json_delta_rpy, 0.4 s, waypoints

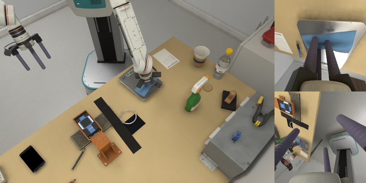R 594 -167 240, 30 30 -91, 29 -93 -22, 116. L 541 364 35, -26 11 -96, 83 -49 -28, 25. Camera 1229 370 980, -55 -6 -83, -6 100 -3

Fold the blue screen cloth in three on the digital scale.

{"right": {"position": {"x": 0.2, "y": 0.3, "z": -0.1}}, "left": {"position": {"x": 3.5, "y": 1.0, "z": 0.3}, "rotation": {"roll": 2.7, "pitch": 6.2, "yaw": 0.1}, "grip": 0.19}}
